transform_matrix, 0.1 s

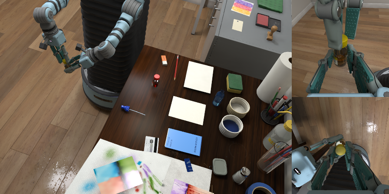R 503 -70 776, 0 26 -97, -14 -96 -26, 24. L 502 -52 722, 23 -76 -61, -97 -23 -7, 32. Camera 1280 483 1712, -60 -11 -79, -31 95 11
right matrix: 0.990 -0.138 -0.001 0.503 -0.133 -0.956 0.262 -0.070 -0.037 -0.259 -0.965 0.776; gripper: 0.024
left matrix: 0.090 -0.970 0.226 0.502 -0.605 -0.234 -0.761 -0.052 0.791 -0.068 -0.608 0.722; gripper: 0.032

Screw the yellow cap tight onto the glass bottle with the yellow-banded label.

right matrix: 0.990 -0.138 -0.001 0.502 -0.133 -0.956 0.260 -0.071 -0.037 -0.258 -0.966 0.777; gripper: 0.000
left matrix: 0.093 -0.969 0.227 0.502 -0.604 -0.236 -0.762 -0.051 0.792 -0.067 -0.607 0.722; gripper: 0.022
